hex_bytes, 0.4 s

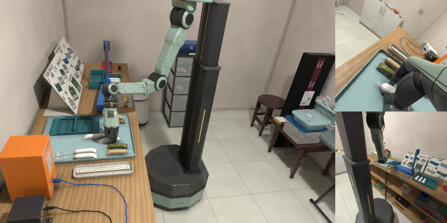R -213 813 1088, -1 100 0, 19 0 -98, 7, tips 19 38 149, 21 75 150, 8 52 85, -13 48 76. Base. Camera 836, 5 50 87, 100 -9 0

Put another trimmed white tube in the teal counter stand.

8008016EE800800800FFF8008008008008008008028007BC80080E7CB800800800
